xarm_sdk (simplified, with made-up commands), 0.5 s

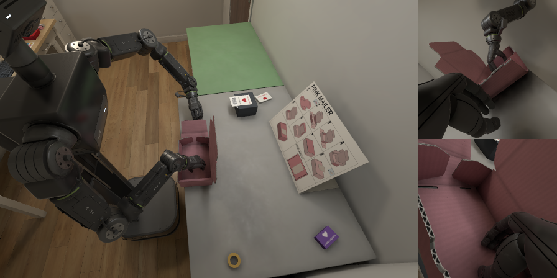R 412 -59 14, 0 -1 -100, 92 40 0, 26, tips 4 18 103, 17 55 104, 3 59 104, -11 62 102, -23 63 92. L 441 213 44, 6 -48 -87, -11 87 -49, 12, tips 13 -26 105, 17 -52 105, 4 -51 105, -10 -52 102, -23 -54 92. Base. Camera 443 -480 867, 6 56 -83, 99 -14 -3
right.set_servo_cartesian([412.1, -58.8, 13.8, -179.8, 0.7, 113.6])
right.set_gripper_position(271)
right.move_thumb(3.5, 18.3, 103.1)
right.move_index(17.0, 54.5, 103.8)
right.move_middle(3.5, 58.6, 104.1)
right.move_ring(-10.5, 61.5, 102.3)
right.move_little(-23.0, 63.5, 91.9)
left.set_servo_cartesian([440.8, 213.3, 44.1, -151.0, -0.1, -173.1])
left.set_gripper_position(131)
left.move_thumb(12.9, -26.1, 104.6)
left.move_index(17.5, -51.5, 105.4)
left.move_middle(3.6, -50.8, 105.3)
left.move_ring(-10.4, -51.5, 102.5)
left.move_little(-23.1, -54.0, 91.7)
base.move(0.0, 0.0, 0.0)

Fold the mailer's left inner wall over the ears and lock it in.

right.set_servo_cartesian([410.9, -58.4, 0.4, -179.9, 0.2, 113.4])
right.set_gripper_position(306)
right.move_thumb(12.7, 18.7, 104.6)
right.move_index(17.3, 60.2, 105.3)
right.move_middle(3.4, 60.4, 105.2)
right.move_ring(-10.5, 62.1, 102.2)
right.move_little(-22.9, 63.3, 91.9)
left.set_servo_cartesian([442.5, 160.6, 23.5, -154.6, 0.1, -173.6])
left.set_gripper_position(0)
left.move_thumb(13.0, -34.7, 104.7)
left.move_index(17.5, -41.5, 105.7)
left.move_middle(3.6, -41.6, 105.4)
left.move_ring(-10.4, -42.8, 102.1)
left.move_little(-23.2, -44.4, 91.8)
base.move(0.0, -0.2, 0.0)
